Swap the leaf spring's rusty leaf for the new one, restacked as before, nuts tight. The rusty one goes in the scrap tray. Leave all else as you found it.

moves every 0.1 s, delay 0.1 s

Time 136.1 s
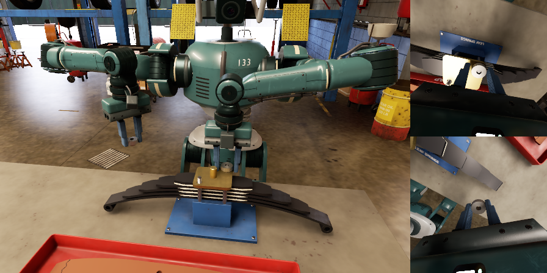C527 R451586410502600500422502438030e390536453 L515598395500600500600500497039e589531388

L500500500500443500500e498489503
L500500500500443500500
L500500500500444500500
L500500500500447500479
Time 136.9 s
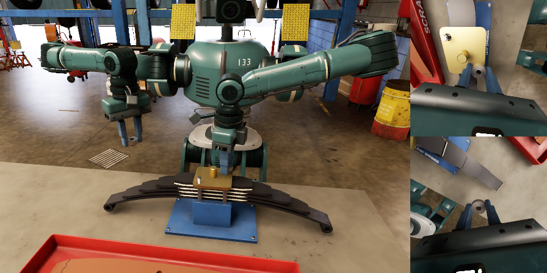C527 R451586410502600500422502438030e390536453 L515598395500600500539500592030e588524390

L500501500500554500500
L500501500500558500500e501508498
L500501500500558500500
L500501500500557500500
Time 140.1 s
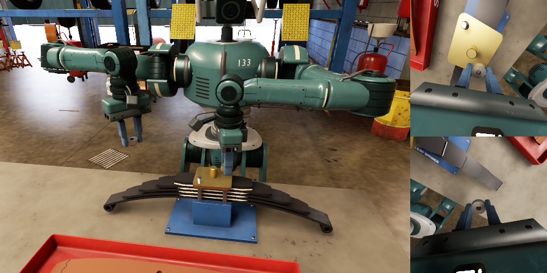C527 R451586410502600500422502438030e390536453 L515598395500600500488500599030e590544386

L500500500500444500500
L500500500500443500500
L500500500500443500500
L500500500500443500500
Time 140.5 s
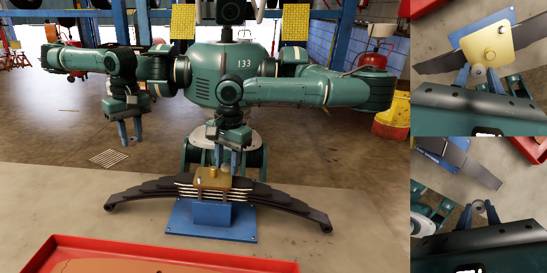C527 R451586410502600500422502438030e390536453 L515598395500600500426500567039e590542386

L500500500500443500500
L500500500500443501500e501493501
L500500500500444501500
L500500500500443500500
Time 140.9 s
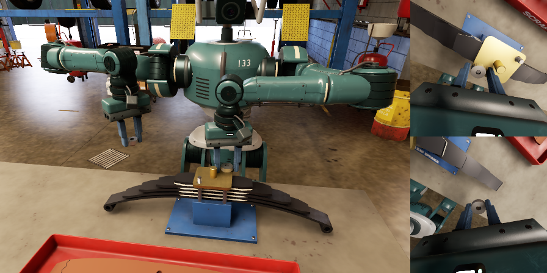C527 R451586410502600500422502438030e390536453 L515598395500600500402500480039e590540387

L500501500500443500500
L500500500500443500500
L500500500500443500500e500492501
L500500500500443500500
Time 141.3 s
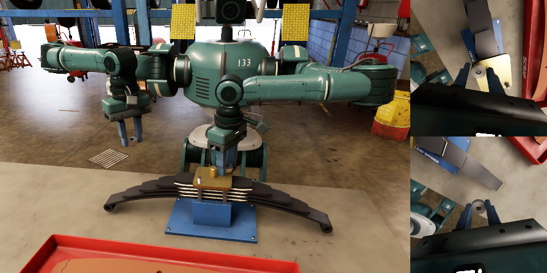C527 R451587410502600500422502438030e390536453 L515598395500600500448500414039e590539387

L500500500500443500500
L500500500500443500500
L500499500500443500500
L500500500500443500500e500491502
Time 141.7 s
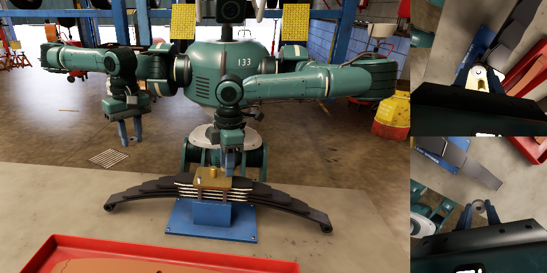C527 R451587410502600500422502438030e390536453 L515598395500600500529500404039e589536387

L500500500500444500500
L500500500500443500500
L500500500500443500500
L500500500500443500500
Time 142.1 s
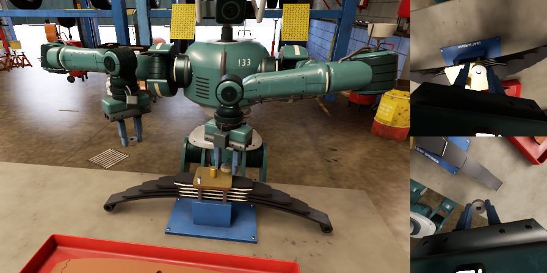C527 R451586410502600500422502438030e390536453 L515598395500600500590500456039e589533388

L500499500500443500500e498489503
L500500500500443500500
L500500500500443500500
L500500500500443500500
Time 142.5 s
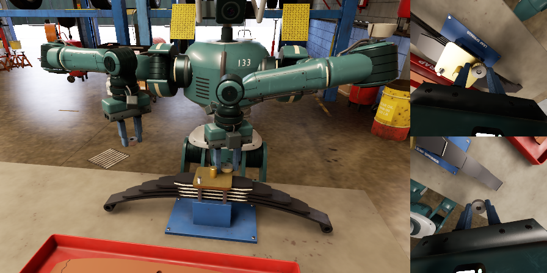C527 R451586410502600500422502438030e390536453 L515598395500600500593500537039e589529389

L500500500500443500500
L500500501500447500479
L500500501500465499500
L500500500500488500500
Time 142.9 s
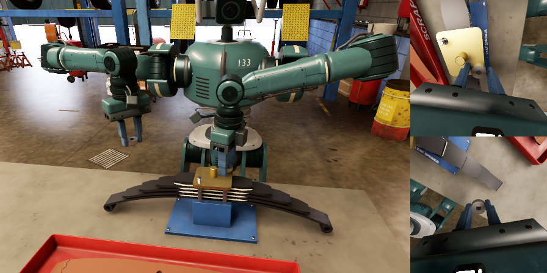C527 R451586410502600500422502438030e390536453 L515598395500600500546500589038e588526390

L500500500500520500500
L500500500500544500500e501506498
L500500500500555500500
L500500500500557500500
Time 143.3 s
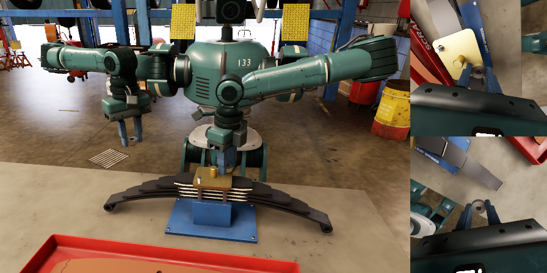C527 R451586410502600500422502438030e390536453 L515598395500600500570500572030e588526390

L500500500500558500500
L500500500500557500500
L500500500500557500500e500508498
L500500500500557500500
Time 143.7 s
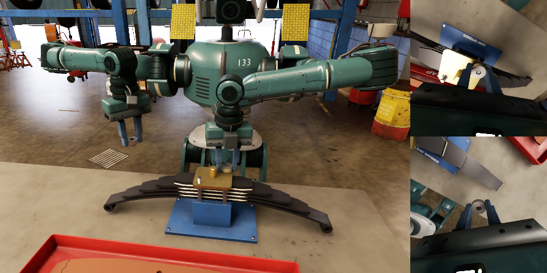C527 R451586410502600500422502438030e390536453 L515598395500600500600500496030e589531389

L500501500500557500500
L499501500500557500500
L499500500500557500500e499504499
L499500500500557500500
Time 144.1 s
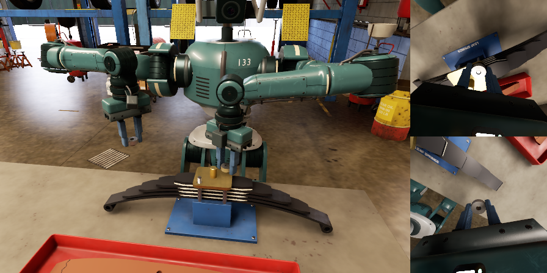C527 R451586410502600500422502438030e390536453 L515598395500600500572500431030e590534388

L499500500500557500500
L499500500500557500500
L499500500500558500500
L499501500500557500500
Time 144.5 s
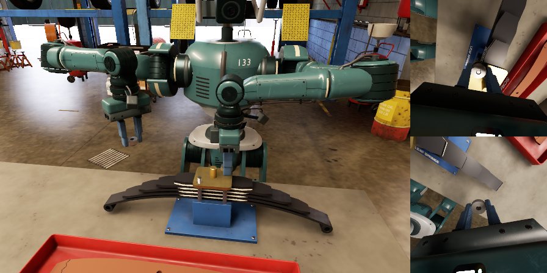C527 R451586410502600500422502438030e390536453 L515598395500600500486500401030e590537387

L499500500500556500500e500504499
L499500500500557500500
L499500500500558500500
L499500500500557500500
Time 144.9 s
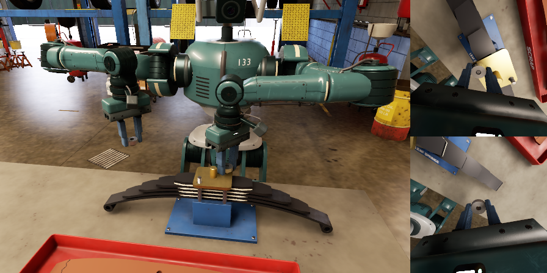C527 R451586410502600500422502438030e390536453 L515598395500600500424500435030e590539387

L499500500500557500500e499502500
L499500500500557500500
L499500500500557500500
L500500500500558500500
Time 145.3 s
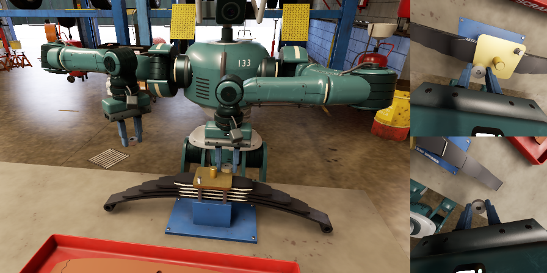C527 R451587410502600500422502438030e390536453 L515598395500600500401500512030e590541387

L500500500500557500500
L500500500500557500500e500502500
L500500500500557500500
L500500500500553500500
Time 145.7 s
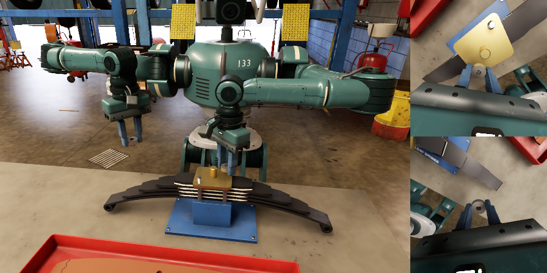C527 R451587410502600500422502438030e390536453 L515598395500600500443500582030e590543386

L500500500500535500500
hold
hold
hold
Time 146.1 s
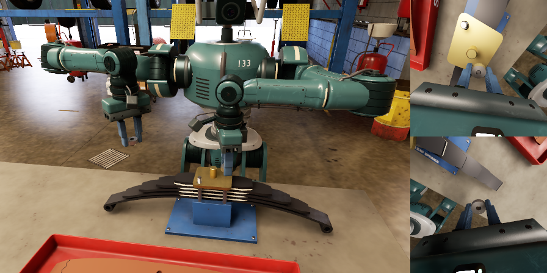C527 R451586410502600500422502438030e390536453 L515598395500600500491500600030e590544386

L500500500500478500514
L500500500500456500509
L500500500500446500500
L500500500501446500500e501495500
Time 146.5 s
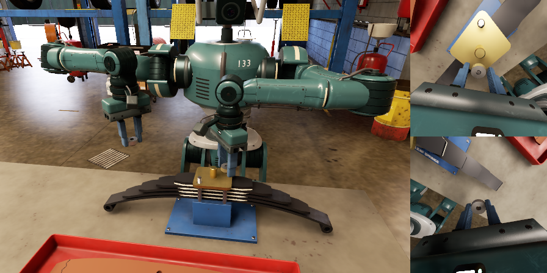C527 R451586410502600500422502438030e390536453 L515598395500600500452500588044e590544386

L500500500500446500500
L500501500500446500500
L500501500500446500500e501495501
L500499500500445500500
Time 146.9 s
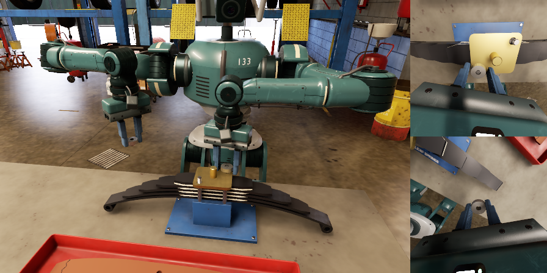C527 R451587410502600500422502438030e390536453 L515598395500600500407500538039e590542386

L500499500500445500500
L500500500500446501500
L500500500500446500500
L500500500500445500500e499493501
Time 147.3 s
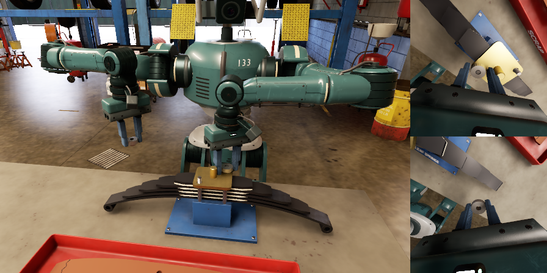C527 R451586410502600500422502438030e390536453 L515598395500600500413500451039e590540387

L500500500500446500500
L500500500500447500500
L500500500500446500500
L500500500500445500500
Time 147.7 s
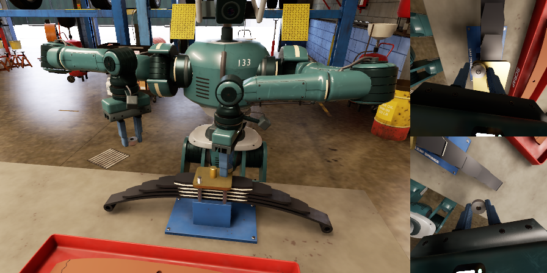C527 R451586410502600500422502438030e390536453 L515598395500600500473500404039e590538387

L500500500500446500500e500493501
L500500500500446500500
L500500500500445500500
L500500500500450500479e499492502
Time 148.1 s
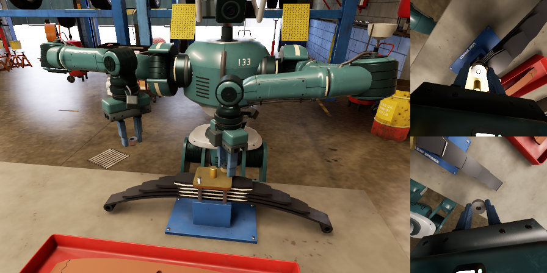C527 R451586410502600500422502438030e390536453 L515598395500600500542500409039e589535387

L500499500500467500500
L500499500500485500500
hold
hold
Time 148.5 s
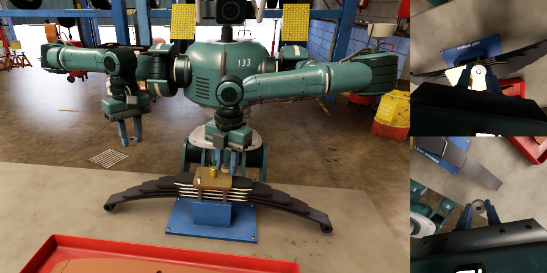C527 R451586410502600500422502438030e390536453 L515598395500600500581500441031e589533388

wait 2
L500500501500522500500
L500500501500543500500
L501500501500552500500
L501500501500553500500
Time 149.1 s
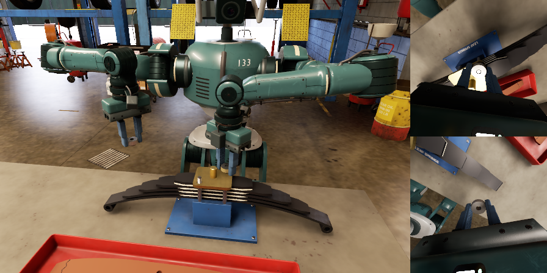C527 R451586410502600500422502438030e390536453 L515598395500600500559500420031e589535388

L501500500500554500500
L501500500500553500500e500504499
R500500500 L501500500500553500500
L501500500500553500500
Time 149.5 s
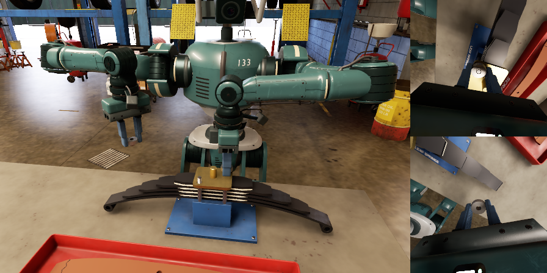C527 R451586410502600500422502438030e390536453 L515598395500600500496500400031e590537387

L501500500500553500500
L501500500500553500500
L501500499500553500500e500502500
L500500499500552500500
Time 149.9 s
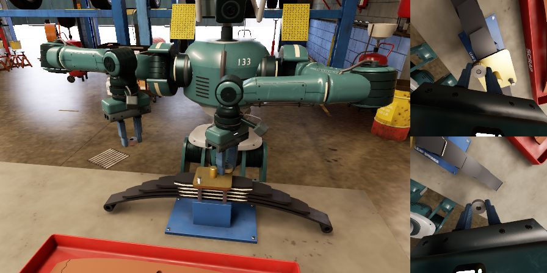C527 R451587410502600500422502438030e390536453 L515598395500600500427500431031e590540387

L500500499500543500500
L500500499500535500500
L500500499500530500500
L500500499500528500500
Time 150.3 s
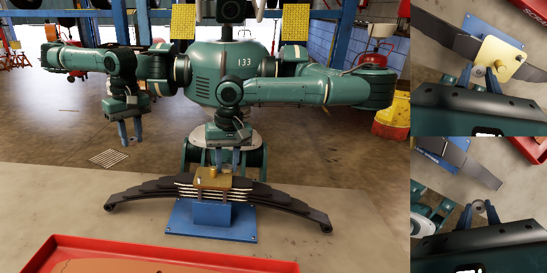C527 R451587410502600500422502438030e390536453 L515598395500600500400500499031e590541386

L499500499500528500500
L499500499500529500500
L499500499500529500500
L499500499500529500500
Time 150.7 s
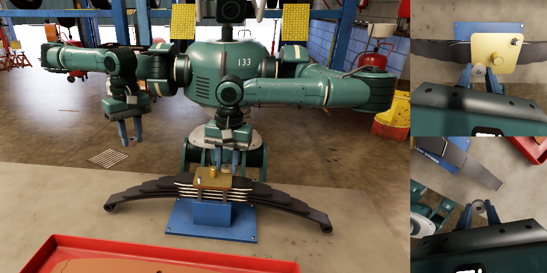C527 R451586410502600500422502438030e390536453 L516598395500600500408500540031e590542386

L499500499500528500500
L499499499500529500500e500499500
L499499499500529500500
L499499499500529500500
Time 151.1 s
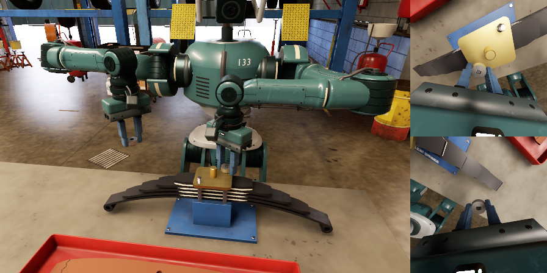C527 R451587410502600500422502438030e390536453 L516599395500600500432500574031e590543386

L499499499500529501500
L499500499500528501500
L499500500500521500500
L500500500500514500500
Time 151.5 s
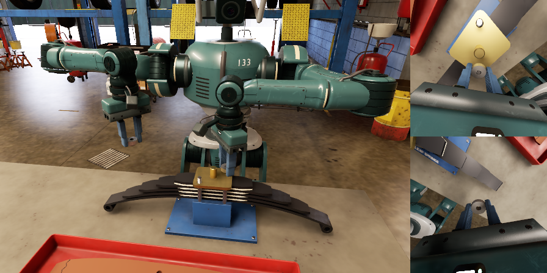C527 R451587410502600500422502438030e390536453 L515599394500600500468500595030e590544386

L500500500500511500500
L500500500500510500500
L500500500500510500500
L500500500500510500500
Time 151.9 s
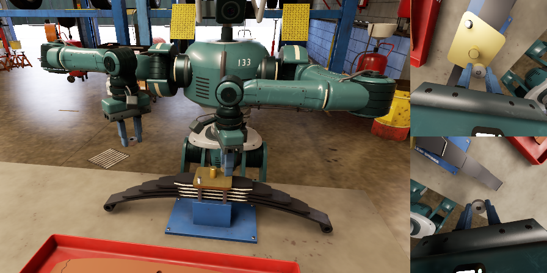C527 R451587410502600500422502438030e390536453 L515599395500600500485500599030e590545386

hold
L500500500500500500500
hold
hold
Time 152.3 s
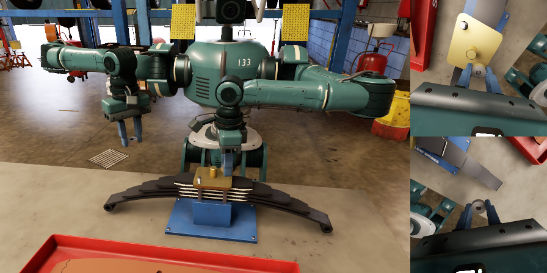C527 R451587410502600500422502438030e390536453 L515599395500600500492500600030e590545386

hold
hold
L500499500500499500514
L500499500500499500510
L500499500
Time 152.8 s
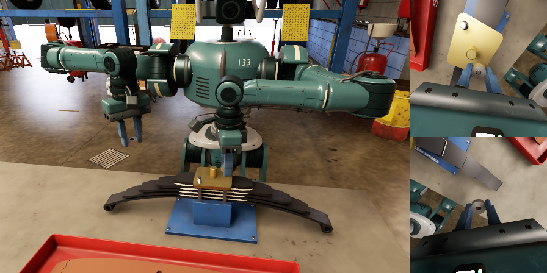C527 R451587410502600500422502438030e390536453 L515598395500600500491500600034e590545386

L500498500
L500493500
R501500499 L500488500
R508500496500499500500 L500483500
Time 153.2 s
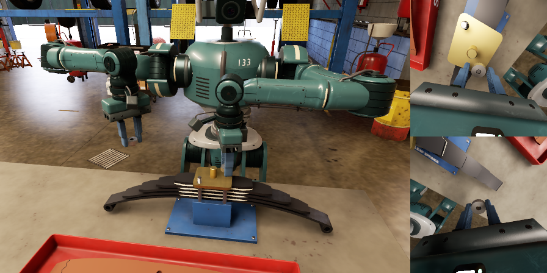C527 R451587410502600500422502438030e390536453 L515597395500600500491500600040e590544386

R518500491500497500500 L501480499500499500540
R531501483500495500500 L508476497500494500540
R541502478500494500500 L516474495500488500540
R547502475500493500500e533489454 L527477493500485500540
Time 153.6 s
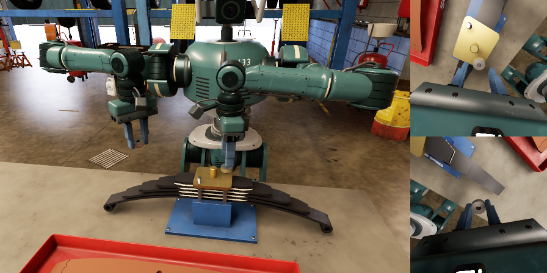C527 R458587406502600500424502435030e394534445 L516589394500600500487500599050e591540387

R548503474499493500500e537489457 L534481491500483500500
R547504474499493500500 L538486490500482500500
R547505474500493499500 L539488490500482500500
R546507475500493499500 L541491489500483499500
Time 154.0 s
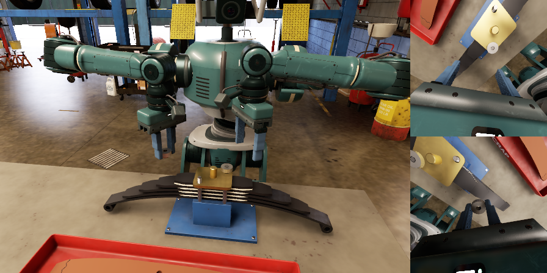C527 R477588395502600500431501427030e410530425 L529580390499600500464500593086e604537391

R542508477499493499500 L541492489500483499500e534499520
R532510482499495500500 L541493489500482500500e535499523
R520511488499497500500 L541495489500482500500
R509507494 L540496489500483500500
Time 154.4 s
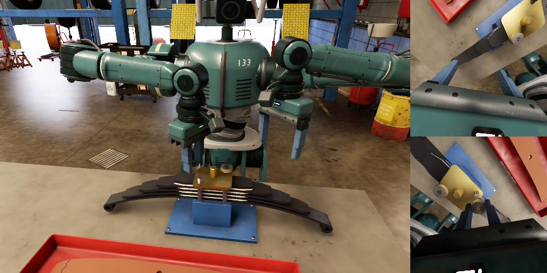C527 R493591386502600501438502422030e426532413 L545577386500600500444500583090e619537400

R502502498500499499500 L537497490500484499500
L529498492500487499500
R499500500500500500500 L519499495500492500500
R500500500 L510500497500496500500
